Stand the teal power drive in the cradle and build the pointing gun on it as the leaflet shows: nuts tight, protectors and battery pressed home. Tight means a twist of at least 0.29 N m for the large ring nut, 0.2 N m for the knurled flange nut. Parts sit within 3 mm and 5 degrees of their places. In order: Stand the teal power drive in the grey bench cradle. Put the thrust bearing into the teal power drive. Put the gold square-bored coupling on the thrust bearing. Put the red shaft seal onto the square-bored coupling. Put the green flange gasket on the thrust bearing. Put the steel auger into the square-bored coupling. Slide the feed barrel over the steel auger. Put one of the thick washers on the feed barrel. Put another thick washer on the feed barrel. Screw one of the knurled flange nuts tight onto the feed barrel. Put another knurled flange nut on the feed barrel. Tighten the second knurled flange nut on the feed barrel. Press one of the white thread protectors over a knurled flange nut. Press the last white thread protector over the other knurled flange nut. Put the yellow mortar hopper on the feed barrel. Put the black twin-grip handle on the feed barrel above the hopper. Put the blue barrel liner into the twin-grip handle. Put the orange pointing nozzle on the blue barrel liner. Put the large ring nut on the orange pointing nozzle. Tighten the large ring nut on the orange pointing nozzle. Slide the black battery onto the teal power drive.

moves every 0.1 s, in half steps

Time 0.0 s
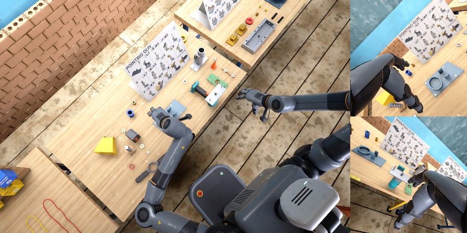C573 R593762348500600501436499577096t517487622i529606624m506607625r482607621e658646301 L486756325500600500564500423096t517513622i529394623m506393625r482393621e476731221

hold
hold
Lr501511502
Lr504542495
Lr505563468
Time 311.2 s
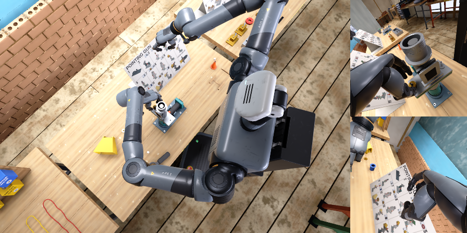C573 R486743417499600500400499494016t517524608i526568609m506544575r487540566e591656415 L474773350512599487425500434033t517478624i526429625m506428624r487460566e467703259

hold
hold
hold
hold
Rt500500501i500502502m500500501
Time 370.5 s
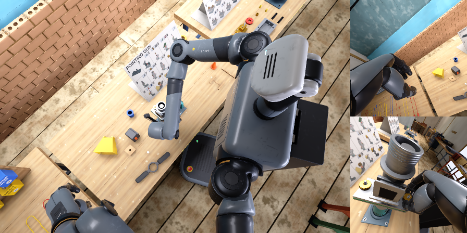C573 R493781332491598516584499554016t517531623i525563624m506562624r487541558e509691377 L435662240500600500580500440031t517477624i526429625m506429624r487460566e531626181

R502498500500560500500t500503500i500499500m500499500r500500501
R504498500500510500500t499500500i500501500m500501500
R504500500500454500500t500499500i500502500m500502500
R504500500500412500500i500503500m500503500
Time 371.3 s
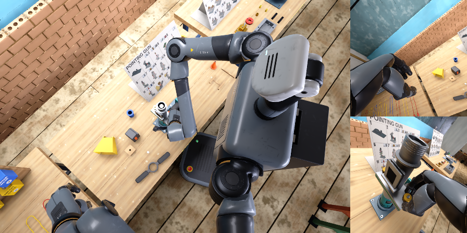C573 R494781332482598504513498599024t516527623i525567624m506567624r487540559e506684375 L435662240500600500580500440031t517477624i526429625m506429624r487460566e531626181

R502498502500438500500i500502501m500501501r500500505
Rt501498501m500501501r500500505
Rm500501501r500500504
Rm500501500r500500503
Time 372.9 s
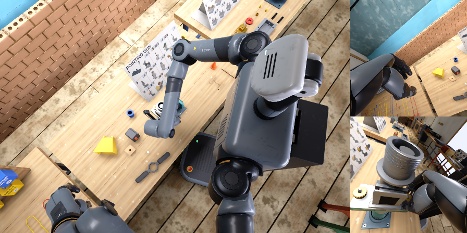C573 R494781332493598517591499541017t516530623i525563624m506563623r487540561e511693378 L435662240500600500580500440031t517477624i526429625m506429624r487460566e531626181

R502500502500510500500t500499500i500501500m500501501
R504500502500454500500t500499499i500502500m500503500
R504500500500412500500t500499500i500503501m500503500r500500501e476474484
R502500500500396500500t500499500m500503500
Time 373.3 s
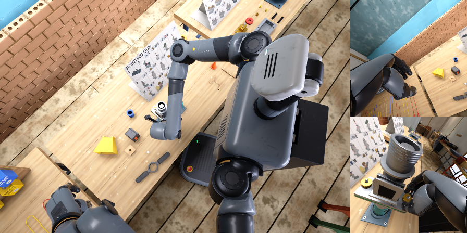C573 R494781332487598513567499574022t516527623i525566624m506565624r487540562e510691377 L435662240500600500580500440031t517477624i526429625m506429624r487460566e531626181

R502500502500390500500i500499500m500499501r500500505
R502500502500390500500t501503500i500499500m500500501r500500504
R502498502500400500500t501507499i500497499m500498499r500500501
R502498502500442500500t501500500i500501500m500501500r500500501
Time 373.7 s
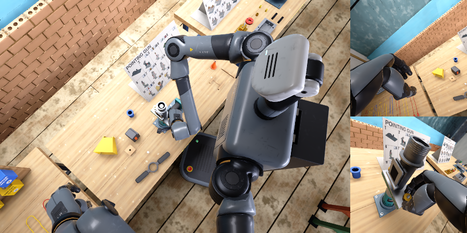C573 R494781332482598501498498600019t517529623i525564624m506564624r487540566e504682375 L435662240500600500580500440031t517477624i526429625m506429624r487460566e531626181

R502500502500492500500t500503500i500498500m500498500r500500499
R500500500500546500500t501508498i500496499m500496499r500500498
R498500498500586500500t501512497i500494498m500494498r500500497
R498500498500604500500t502510498i500496499m500497499r500500497
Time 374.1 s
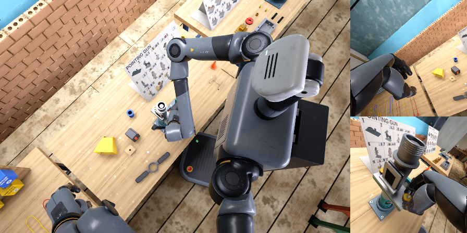C573 R494781332483598508539499592017t516530623i525563624m506562623r487540564e506685376 L435662240500600500580500440031t517477624i526429625m506429624r487460566e531626181

R498500500500608500500t502510497i500495499m500497499r500500497
R500500502500608500500r500500497
R500500502500598498500t502508498
R500500502500558498500t501503500i500499500m500499500r500500501
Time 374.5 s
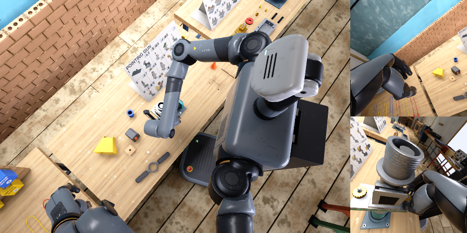C573 R494781332493598517591499542017t516529623i525563624m506562623r487540560e511693378 L435662240500600500580500440031t517477624i526429625m506429624r487460566e531626181

R502500502500510500500t500501500i500502500m500501500r500500502
R504500502500456502500t501500500i500503500m500502500
R504500502500412502500t500499500i500503500m500503500
R504500500500394500500t500499499i500503500m500503500
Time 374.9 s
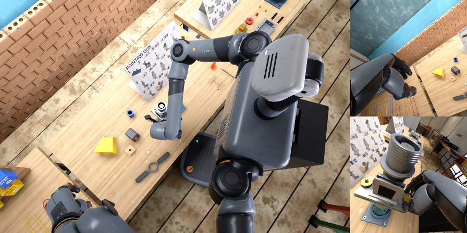C573 R494781332487598513567499574022t516527623i525566624m506564623r487540562e510691377 L435662240500600500580500440031t517477624i526429625m506429624r487460566e531626181

R502500502500392500500t501501500i500498500m500500501r500500504
R502500502500392500500t501504500i500499500m500500501
R502500502500400500500t501509499i500497500m500497500r500500501
R502500502500440500500t500499500i500501500m500501500r500500501
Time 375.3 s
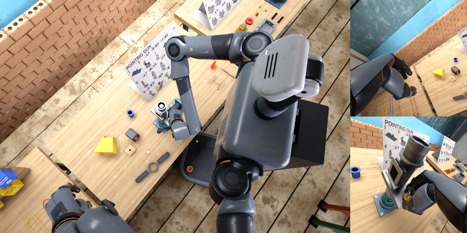C573 R494781332482598501498498600018t517530623i525565625m506563624r487540565e505683376 L435662240500600500580500440031t517477624i526429625m506429624r487460566e531626181

R500500502500490500500t500503499i500498499m500498499
R500500500500546500500t501507498i500495499m500497499r500501498
R498500498500588500500t501512497i500494499m500495498r500500497
R498500498500604500500r500500497
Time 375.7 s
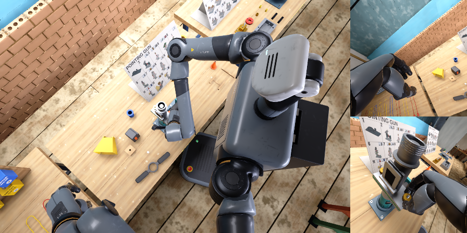C573 R494781332483598508539499592016t516531623i525564624m506562623r487541563e507686376 L435662240500600500580500440031t517477624i526429625m506429624r487460566e531626181

R498500500500608500500i500495499m500496499r500500497
R498500502500608500500t503511497i500494498r500500497
R500500502500600498500t502508498i500496499m500497499r500500498
R500500502500560498500t501503500i500499500m500499500r500500501
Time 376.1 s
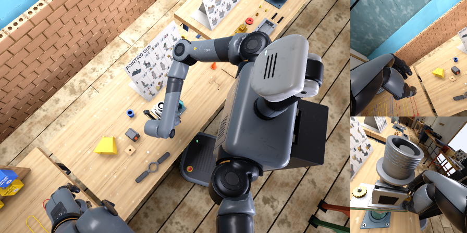C573 R494781331493598517591499542016t515530623i525563624m506561623r487540561e512693378 L435662240500600500580500440031t517477624i526429625m506429624r487460566e531626181

R502500502500512500500t500500499i500501500m500501500r500500502
R504500502500456500500t500499500i500502500m500502500e486484492
R504500502500414500500t500499500i500503500m500503500
R502500502500396500500t500499500i500504500m500504500
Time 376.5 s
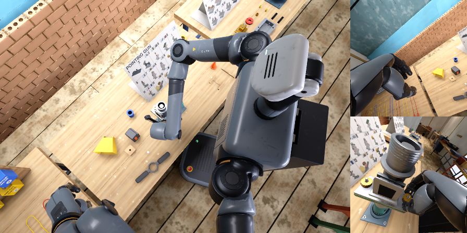C573 R494781332487598513567499574021t515527623i525566624m506563623r487540562e510691377 L435662240500600500580500440031t517477624i526429625m506429624r487460566e531626181

R502500502500392500500t502500500i500499500m500501501r500500504
R502500502500394500500t502504500i500498500
R502500502500402500500t502509499i500496500m500497500r500500501
R502498502500442500500t501512497i500495499m500495498r500500497
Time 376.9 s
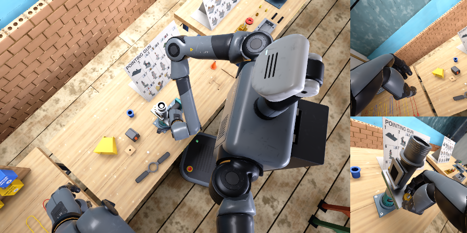C573 R494781332482598502499498600017t517530623i525565624m506563624r487540565e505683376 L435662240500600500580500440031t517477624i526429625m506429624r487460566e531626181

R502500500500492500500t501511497m500495498
R500500500500546500500t500511497i499494499m500495499r500500497
R500500500500588502500t500511497i500494498r500500497
R500500500500604500500
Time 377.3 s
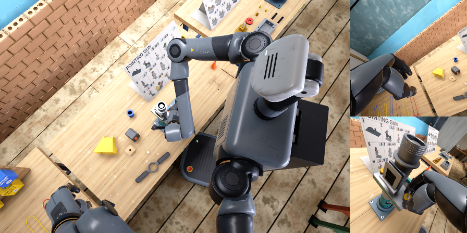C573 R494781332483598508539499592015t516531623i525564624m506561624r487540561e506686376 L435662240500600500580500440031t517477624i526429625m506429624r487460566e531626181

R502500500500606500500t501509498i500496499m500497499r500500497
R502500500500606500500t501507498i500497499m500498499
R500500500500598500500t501505499i500498500m500499500
R502500500500560500500t500502500i500499500m500499500r500500501
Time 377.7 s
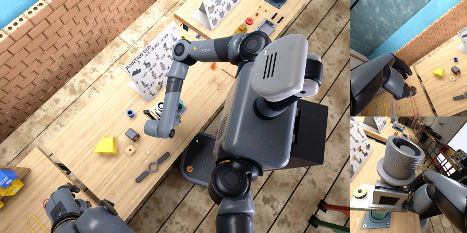C573 R494781332493598517591499541017t516530623i525564624m506561624r487540559e512693378 L435662240500600500580500440031t517477624i526429625m506429624r487460566e531626181

R504500500500510500500t500501500i500501500m500501500
R504500502498454500500t500500499i500502500m500502500
R502500502498412500500t501500499i500503500m500503500
R502500500500394500500t500499499i500503500m500503500
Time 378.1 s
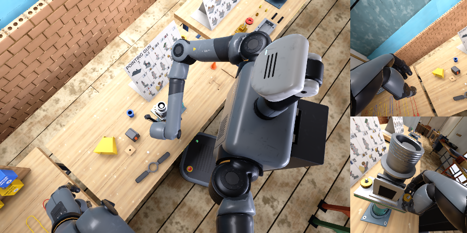C573 R494781332487598513568499573021t517527623i525566624m506564624r487540560e511692377 L435662240500600500580500440031t517477624i526429625m506429624r487460566e531626181

R504500500502390500500t500498500i500503500m500503500
R502498502500388500500i500501500
R502498502500398500500i500501500m500503500r500500503
R502500502500438500500t500499500m500503500r500500505
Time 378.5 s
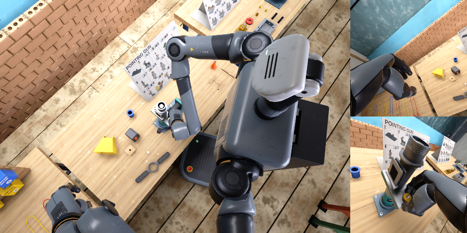C573 R494781332482598502498498600025t516526623i525568624m506567624r487540561e505683376 L435662240500600500580500440031t517477624i526429625m506429624r487460566e531626181

R502500502500478500500i500501500r500500505
hold
Rr500500502
Rt501502500i500498500m500498500
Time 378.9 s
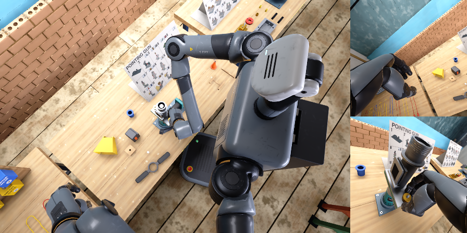C573 R494781332482598501494498600027t516525623i525569624m506569624r487540566e505682376 L435662240500600500580500440031t517477624i526429625m506429624r487460566e531626181

R496498500t501504500i500496500m500496500r500500501
R494498500i500496500
R496498500498502502500t500500501i500501500m500501500
R498500500498512502500t500504499i500499499m500499499r500500499
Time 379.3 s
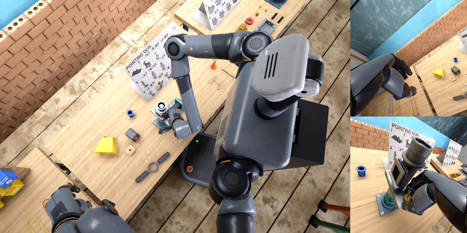C573 R493781332482598500496499600022t517528624i525566624m506566624r487540566e505681376 L435662240500600500580500440031t517477624i526429625m506429624r487460566e531626181

R500500500500550500500t501509498i500496499m500496499r500500497
R500500498500588500500t501512497i499494499m500494499
R500500498500604498500m500495499r500500497
R498500498500606498500t501510497i500496499m500494498r500500497
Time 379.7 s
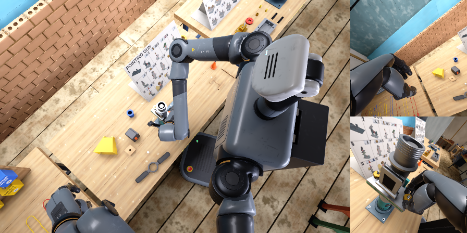C573 R493781332485598511557499582016t517532623i525563624m506564624r487540563e508689376 L435662240500600500580500440031t517477624i526429625m506429624r487460566e531626181

R498500500500606500500t501510497i500495499
R500500500500596500500t501507498i500496499m500495498
R500500500500558500500t500502500i500499500m500499500r500500501
R502500500500508500500t500499500i500501500m500501500
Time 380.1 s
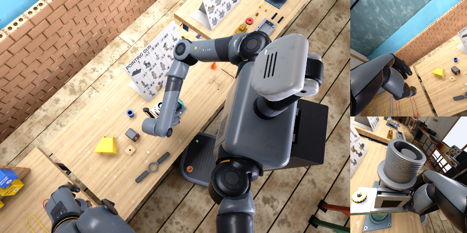C573 R493781332493598517592499539017t516531623i525563624m506564624r487540562e513694378 L435662240500600500580500440031t517477624i526429625m506429624r487460566e531626181

R502500500500454500500i500502500m500502500e484484492
R502500500500412500500t501499500i500503500m500503500
R502500500500396500500t500498500i500503500m500503500
R502500502500392500500t500499501i500499501m500498501r500500504
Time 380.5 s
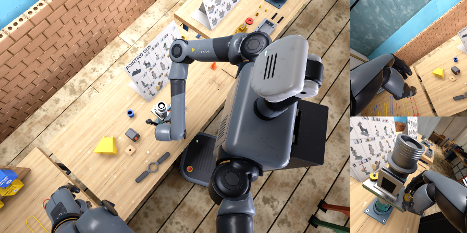C573 R493781332485598510550499586022t517528623i525566624m506567624r487540562e509690376 L435662240500600500580500440031t517477624i526429625m506429624r487460566e531626181

R502500502500392500500t500504500i500499500m500498500
R502498502500402500500t501509498i500496499m500496499r500500501
R502498502500442500500t501515496i499494498m500493497r500500497
R502500502500492500500t501513496m500494498
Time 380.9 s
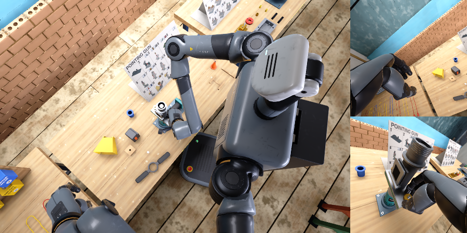C573 R493781332482598501496499600016t518531623i525563624m506564624r487540563e504682376 L435662240500600500580500440031t517477624i526429625m506429624r487460566e531626181

R500500500500546500500r500500497
R500500500500588500500r500500497
R500500500500604500500t501511497
R500500500500608500500r500500497
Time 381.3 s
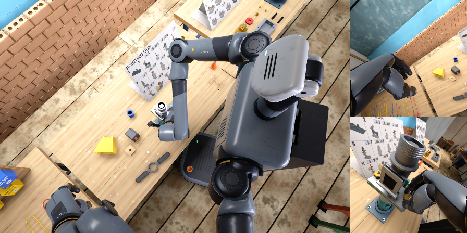C573 R493781332485598511557499582015t517532623i525563624m506564624r487540560e508688376 L435662240500600500580500440031t517477624i526429625m506429624r487460566e531626181

R500500498500608500500t501510497i500497499
R502500498500598500500t500507498i500498500m500497499
R502500498500556500500t500502500i500499500m500499500r500500501
R502498498500508500500t500499500i500501500m500501500
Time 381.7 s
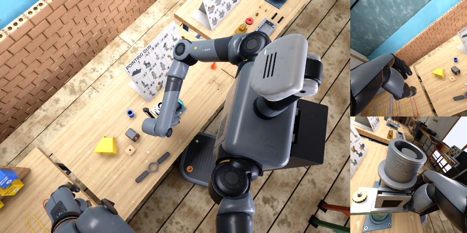C573 R493781332493598518592499539017t517530623i525563624m506565624r487540559e513694378 L435662240500600500580500440031t517477624i526429625m506429624r487460566e531626181

R504500498498454500500t500499500
R502500500498412500500t500499500i500502500m500502500
R502498500500394502500t500499500i500503500m500503500
R502498502500392502500t500501500m500498500r500500507
